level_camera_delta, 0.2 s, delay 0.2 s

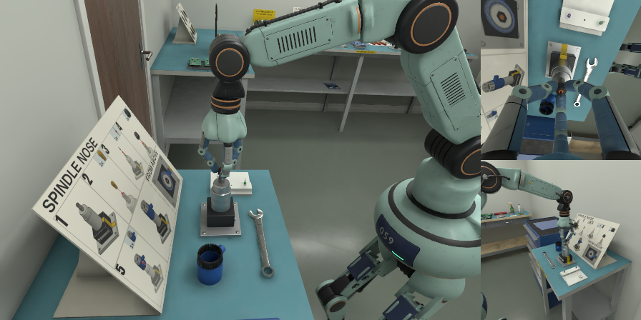R -15 390 562, -1 100 0, 97 1 -26, 13, tips 0 -14 146, 13 8 147, -12 7 146. Camera 553, 4 54 84, 100 -7 0

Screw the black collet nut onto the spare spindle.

R500500500500533500487t500504498i495496497m504497498
